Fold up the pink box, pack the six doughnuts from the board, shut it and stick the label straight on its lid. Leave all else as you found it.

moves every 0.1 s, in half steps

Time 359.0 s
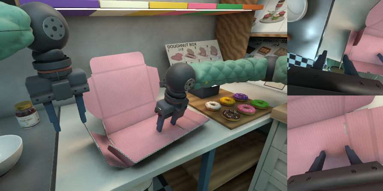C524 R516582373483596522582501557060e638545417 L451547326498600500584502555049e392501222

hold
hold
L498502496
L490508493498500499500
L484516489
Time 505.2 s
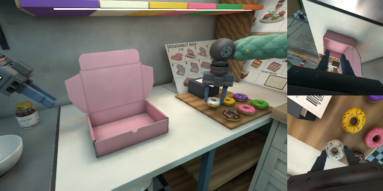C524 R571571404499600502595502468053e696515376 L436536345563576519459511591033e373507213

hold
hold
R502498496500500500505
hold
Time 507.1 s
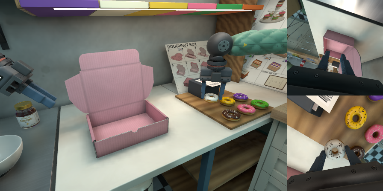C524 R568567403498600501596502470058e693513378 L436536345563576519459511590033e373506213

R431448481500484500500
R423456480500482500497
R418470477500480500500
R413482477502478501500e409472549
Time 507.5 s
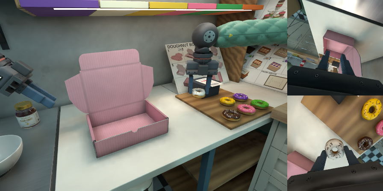C524 R549558398499600501599502485053e679506387 L436536345563576519459511591033e373507213

R414494475502480501500
R412496474500480500500
R412498474500478500500
R411498476500478500505e399484537
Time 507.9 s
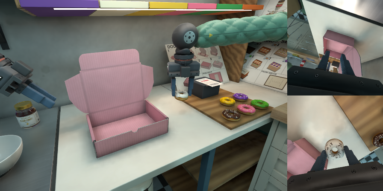C524 R531558393499600501600501500053e661502395 L436536345563576519459511591033e373507213

R408498474499478502500
R407498476501480503500
R413500477502480501497e398494525
R413500477500478500500 Le501496512
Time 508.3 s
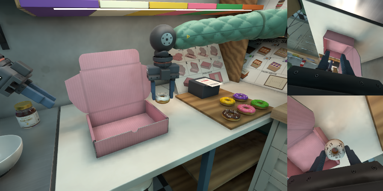C524 R513558389498600501599501513058e640499401 L436536345563576519459511591033e373507213

R412498474499478502500
R415496473499480502497
R413496473500480500500e396498511
R413496473502478501500
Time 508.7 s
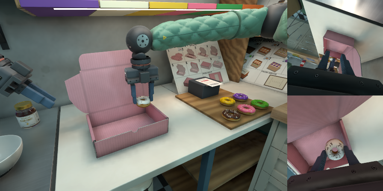C524 R492558383499600500595501531053e620497404 L436536345563576519459511591033e373506213

R414498475501478503500
R417504479499480502500
R431524486500484500500e417518501
R457556492502490501505
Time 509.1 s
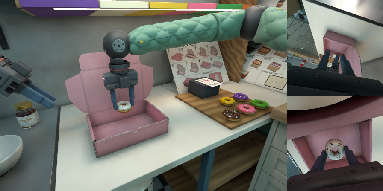C524 R475562378499600500590501543053e601498404 L436536345563576519459511591033e373506213

R487574500501496503500
R501578503
R503564504500500500497e485536504
R503552499500500500500
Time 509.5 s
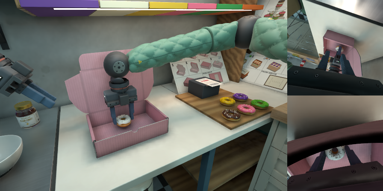C524 R474576379498600500590502544058e598505405 L436536345563576519459511591033e373506213

R501530498
R503514499502500501497
hold
hold
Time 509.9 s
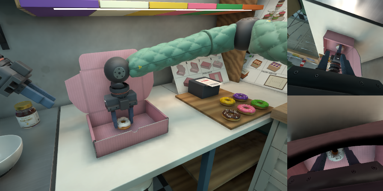C524 R474581379498600501590501544053e598507406 L436536345563576519459511591033e373506213

hold
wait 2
R503498499500500500504
R504498500
hold
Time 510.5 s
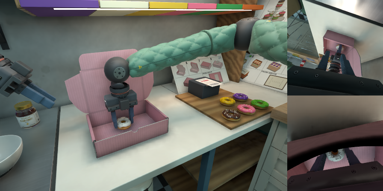C524 R474581379498600501590501544057e598507406 L436536345563576519459511591033e373506213

R504498502499500502497
hold
hold
hold
hold
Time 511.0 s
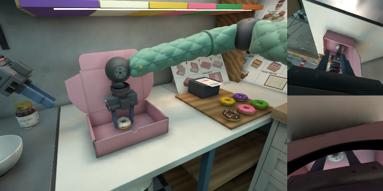C524 R474581379497600500590502544055e599508406 L436536345563576519459511591033e373506213

R501500503
R499500506500500500519
R499500506
hold
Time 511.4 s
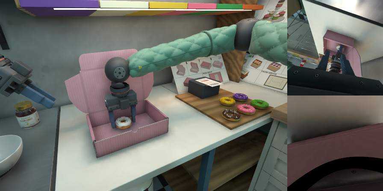C524 R474581380497600500590502544074e598508406 L436536345563576519459511591033e373506213

hold
R504494497
R504476497
R504454497
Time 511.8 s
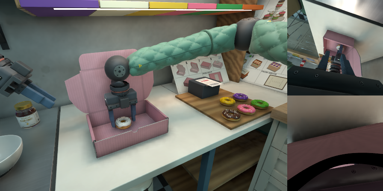C524 R474579380497600500590502544074e598507406 L436536345563576519459511591033e373506213

R504426496
R512410495500502500505e503460495
R538420496504508500500
R561448499507512499500
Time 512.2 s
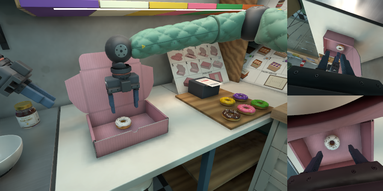C524 R479563379497600503591501541079e603498405 L436536345563576519459511591033e373505213

R549478500504508500497
R521490502
hold
hold
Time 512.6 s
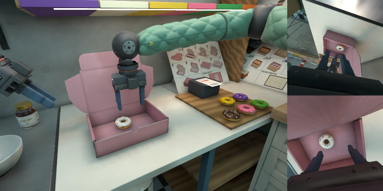C524 R483561380497600504592501539076e608497404 L436536345563576519459511591033e373506213

hold
hold
hold
R503496499
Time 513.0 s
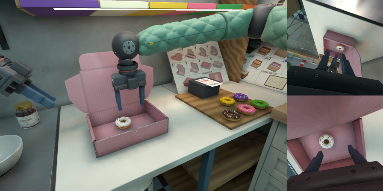C524 R483561380498600504592501539076e608497404 L436536345563576519459511591033e373506213

hold
hold
hold
R542496501506510501505
R582496501511518501504
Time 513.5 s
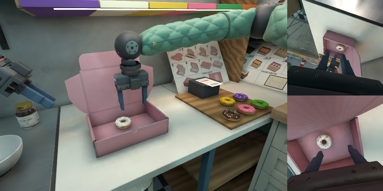C524 R488561380498600507594500534079e611497404 L436537345563575519459511591033e373506213

R604494502513520502500e583492494
R602494501513520500500
R600496501512520499500
R602498501512522499505
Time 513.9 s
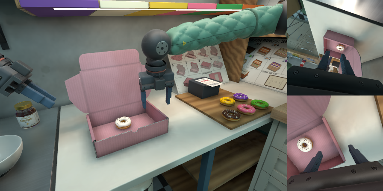C524 R509561380499599516598498520080e630495403 L436536345563576519459511591033e373506213

R605498505513522502500e589504484
R607496504513522500507
R606496501512520499500
R607498500512520499500
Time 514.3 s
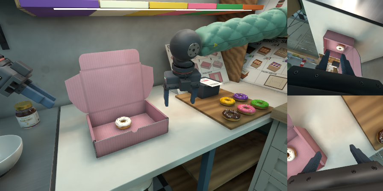C524 R528561381501597524600497507087e650496398 L436536345563576519459511591033e373506213

R605498501511520501500e589514468
R602498501513522502504
R601498503513522500500
R603496504512522499500
